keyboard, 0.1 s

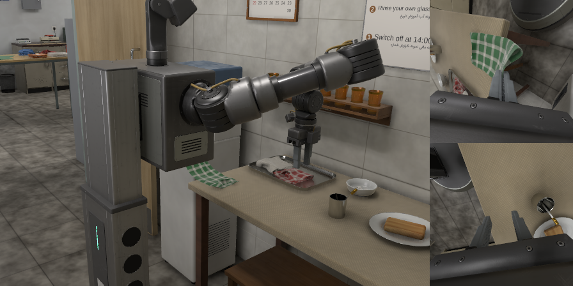R 292 477 1288, 0 100 0, 78 0 63, 40. L -75 620 1733, 43 74 -52, -47 67 58, 2. Base. Camera 689, 1 31 95, 100 -2 0

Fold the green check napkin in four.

L> a1 r4 i1 j1
